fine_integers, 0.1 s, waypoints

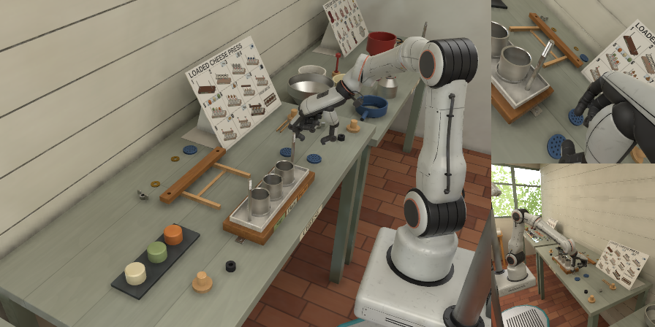R 465 -314 921, 2 2 -100, 97 22 3, 30, tips 22 30 160, 23 101 158, 9 62 105, -14 57 94, -30 56 84. Camera 95 1032 1772, 34 -75 -56, -91 -41 0
46478,-31361,92065,19509,24512,444,3017,2182,3021,16000,2291,10145,15826,871,6190,10498,-1407,5720,9355,-3023,5556,8413

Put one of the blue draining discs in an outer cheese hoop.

46245,-33003,89192,19436,24503,353,2947,2244,3067,15821,2282,10104,15745,921,6176,10554,-1415,5757,9311,-2964,5559,8458
